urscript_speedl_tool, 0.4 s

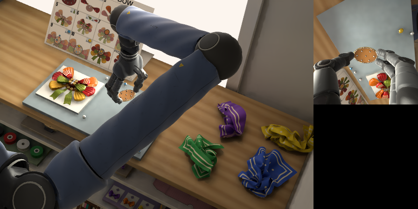R -2 1324 1287, -1 100 0, -81 -1 -59, 61, tips 0 -44 176, 15 39 178, -15 39 178. Camera 1416, 6 73 68, 100 -8 0

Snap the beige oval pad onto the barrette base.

speedl(in_tool([-0.103, 0.060, -0.014, -0.01, 0.02, -0.23]), a=5)
rq_move(178)
set_thumb([0.000, 0.000, 0.000])
set_index([0.000, 0.000, 0.000])
set_middle([0.000, 0.000, 0.000])
